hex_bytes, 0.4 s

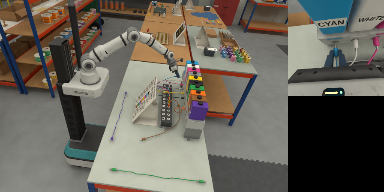R 374 929 1492, 50 86 -6, -13 0 -99, 14. Base. Camera 1066, 4 62 78, 100 -7 0

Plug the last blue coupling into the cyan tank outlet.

84C809834800800800FF2800800800
